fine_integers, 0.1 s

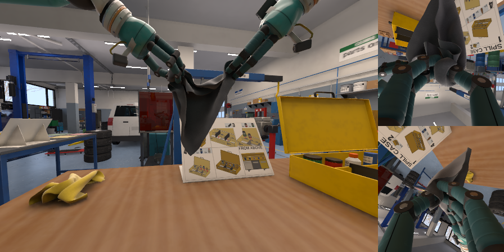R 542 -26 1232, 39 66 -64, -89 9 -45, 0, tips 0 -7 146, 12 2 146, -12 3 147. L 529 123 1224, 60 -59 -54, 67 74 -7, 0, tips 0 8 143, 12 -8 146, -12 -6 145. Base. Head 12 3. Camera 198 19 1109, 98 21 -5, 21 -98 0
54237,-2626,123237,-16788,15329,2219,0,0,-724,14556,1152,150,14631,-1152,298,14737,52882,12287,122386,7415,20568,-4961,0,0,805,14306,1151,-758,14564,-1152,-633,14471,0,0,0,2090,529

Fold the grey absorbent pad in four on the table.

53970,-3223,124668,-16914,16015,420,0,0,915,13705,1152,-1090,14025,-1152,-1061,14074,52870,12140,121235,8157,20122,-5184,0,0,-140,13851,1152,150,14170,-1151,-12,14200,-1,0,-4,2079,552
